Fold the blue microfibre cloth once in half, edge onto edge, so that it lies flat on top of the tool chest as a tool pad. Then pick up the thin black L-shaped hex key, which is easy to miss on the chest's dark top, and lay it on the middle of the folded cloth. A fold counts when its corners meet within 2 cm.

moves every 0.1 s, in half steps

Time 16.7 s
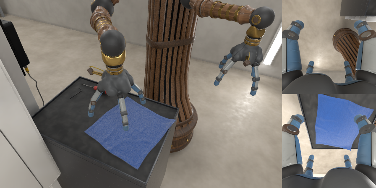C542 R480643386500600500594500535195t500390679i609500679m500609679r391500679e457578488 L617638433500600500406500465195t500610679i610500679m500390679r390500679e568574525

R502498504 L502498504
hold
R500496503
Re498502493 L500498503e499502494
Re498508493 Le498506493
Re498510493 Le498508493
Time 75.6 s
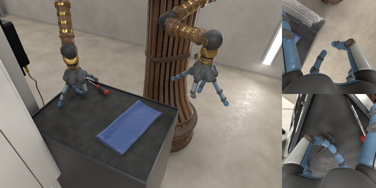C542 R413694463500600500581500442000t500491662i641500662m500509662r361500664e415535520 L575659429500600500563500577030t500525679i644500659m500475679r355500659e543606527

Rr508500506
R502498501
R502492501
R502486501
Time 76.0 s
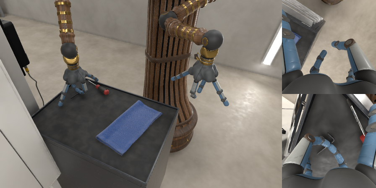C542 R413693463500600500581500442000t500491662i639500663m500509662r366500667e415534520 L575660429500600500563500578030t500525679i644500659m500475679r355500659e543606527

R502482501i492500506r505500503e503492497
R500480500e504488495
R502474501t500502499i492500505m500497498r503500502e505486497
R502468504i492500505r503500502e507482498
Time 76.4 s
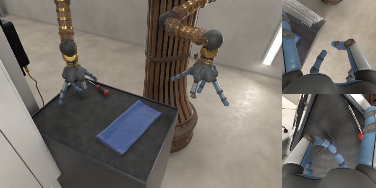C542 R413689463500600500581500442000t500491662i631500669m500509662r371500671e416530519 L575660429500600500563500578030t500525679i644500659m500475679r355500659e543607527

R502462504i492500504r502500501e508474499 L502498504
R502458501i495500503e510472501
R502472501e507484498
Rt500503498i499500501m500496497r502500501e500502500
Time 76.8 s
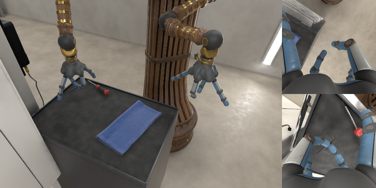C542 R413682463500600500581500442000t500491662i624500673m500509662r374500672e419523519 L575660429500600500563500577030t500525679i644500659m500475679r355500659e543607527

R500498503i498500501r503500501
hold
R502496501i498500501r503500501
R512482492500494500500
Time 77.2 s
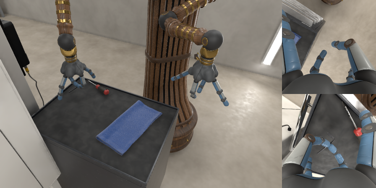C542 R413682463500600500581500442000t500492662i622500674m500510662r377500673e419523520 L574660429500600500563500577030t500525679i644500659m500475679r355500659e543607527

R524466478500488500500
R541462466500478500500
R556468461500470500500e499504492
R560476462500466500500e496512489
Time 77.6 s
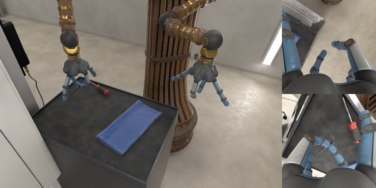C542 R421674455500600500590500456000t500492662i622500674m500510662r378500674e420519518 L575660429500600500563500578030t500525679i644500659m500475679r355500659e543607527

R558486468500464500500
R561492468498464499500e493524484
R562494469500466497500e490532487
R561496468500466500500e496522473
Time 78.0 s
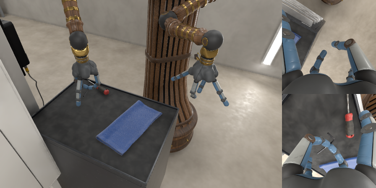C542 R433673448500600500598500479000t500492662i622500674m500510662r378500674e420522514 L575660429500600500563500577030t500525679i644500659m500475679r355500659e543607527

R562496466500464500500e503514459
R565496463500466500500e502520457
R566496461498466499500e494538469
R567498460498466499500e495540465
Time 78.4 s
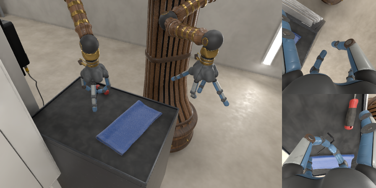C542 R449672438500600500600500510000t500492662i622500674m500510662r378500674e420526505 L575660429500600500563500578030t500525679i644500659m500475679r355500659e543607527

R567498460500466500500
R570498457500464500500
R573500456498464499500
R578506453498468499500e514538439
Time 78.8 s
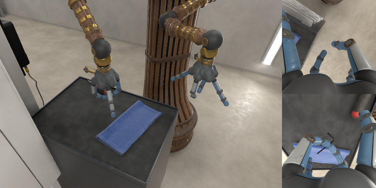C542 R464672428500600500593499537000t500492662i622500674m500510662r378500674e422531493 L575660429500600500563500577030t500525679i644500659m500475679r355500659e543606527

R581514450500470500500e511560436
R582524449499476502500e518566429
R578534450497484500500e530554423
R577544452
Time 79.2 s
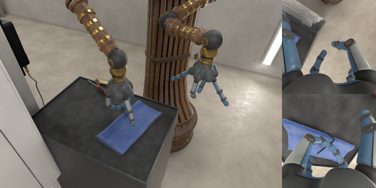C542 R481678416500600501585500553000t500492662i622500674m500510662r378500674e427543477 L574660429500600500563500577030t500525679i644500659m500475679r355500659e543607527

R574548455
R558540465
R539528478
R520518491
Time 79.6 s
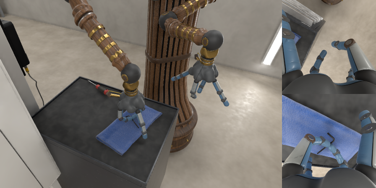C542 R494688407500600501585500553000t500492662i622500674m500510662r378500674e434554464 L575660429500600500563500577030t500525679i644500659m500475679r355500659e543607527

R507516501
R499512504
R500508503
Re506502492
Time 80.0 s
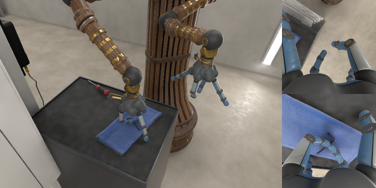C542 R495691407500600500584500554000t500492662i622500674m500510662r378500674e434557463 L575659430500600500563500578030t500525679i644500659m500475679r355500659e543607527

hold
R502496501500498500500
hold
hold
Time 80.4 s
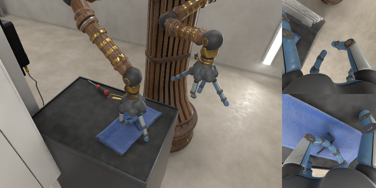C542 R495691407500600500584500554000t500492662i622500674m500510662r378500674e435556463 L575660429500600500563500578030t500525679i644500659m500475679r355500659e543607527

R500498503t500502498m500497498r501500501
R500496503499502502500t500501499m500499499r501500500
R500476503t500499500m500501500r500500499
R502454504r499500500
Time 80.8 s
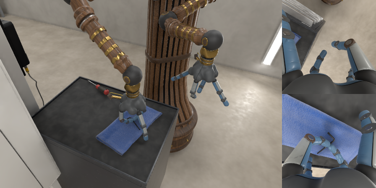C542 R495688407500600500585500553000t500491662i622500674m500510662r379500674e435554463 L575660429500600500563500577030t500525679i644500659m500475679r355500659e543607527

R502430504t500498500m500502500r499500500
R499416510t500493500i509500495m500506500r491500495e495444519
R498412522t500489500i515500491m500510500r485500491e494436526
R495418537i516500489r484500490
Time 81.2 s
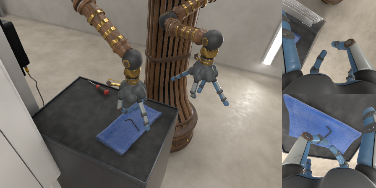C542 R494670410499600499585501553015t500482662i632500668m500517662r367500668e433541468 L575660429500600500563500577030t500525679i644500659m500475679r355500659e543606527

R491430555i514500489r487500491
R486440567i510500492m500502501r491500493e462482567
R485446574r494500495e460490573
R485450574i504500497r496500496
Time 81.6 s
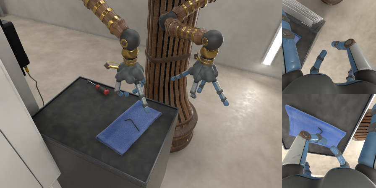C542 R491657424500600499585501553021t500480662i644500659m500521663r356500659e427533483 L574660430500600500563500578030t500525679i644500659m500475679r355500659e543607527

R490460559
R495474540
R498488522
R501496508
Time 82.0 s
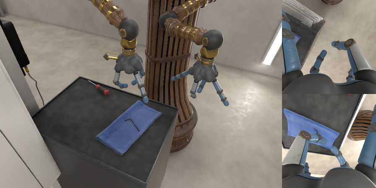C542 R490652431500600499584501553021t500480662i646500657m500521663r354500657e424528491 L575660429500600500563500578030t500525679i644500659m500475679r355500659e543607527

hold
hold
hold
hold
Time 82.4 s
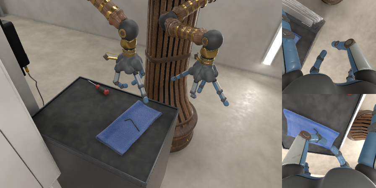C542 R490652431500600500585500553021t500480662i646500657m500521663r354500657e424528491 L575660429500600500563500577030t500525679i644500659m500475679r355500659e543607527

hold
R502498504
hold
hold
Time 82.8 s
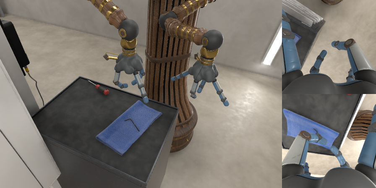C542 R490652431500600500585500553021t500480662i646500657m500521663r354500657e424528492 L575660429500600500563500578030t500525679i644500659m500475679r355500659e543607527

hold
hold
hold
hold
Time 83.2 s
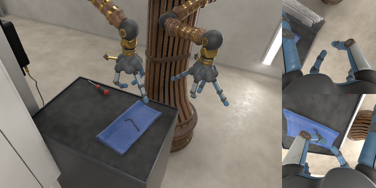C542 R490652431500600500585500553021t500480662i646500657m500521663r354500657e424528492 L575660429500600500563500578030t500525679i644500659m500475679r355500659e543607527

done
